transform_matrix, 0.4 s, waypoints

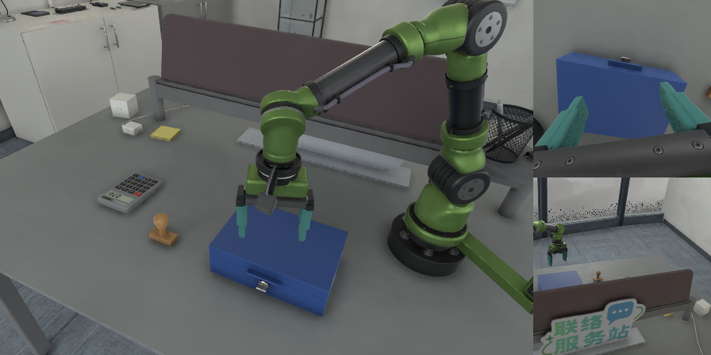R 404 -17 926, -1 0 -100, 92 -40 0, 94. Camera 595 365 1348, -33 -74 -59, -93 37 6
matrix: 0.398 0.917 -0.006 0.404 0.917 -0.398 -0.001 -0.017 -0.004 -0.005 -1.000 0.926; gripper: 0.094

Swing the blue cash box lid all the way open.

matrix: 0.705 0.709 0.001 0.426 0.709 -0.705 0.001 0.003 0.001 0.000 -1.000 0.851
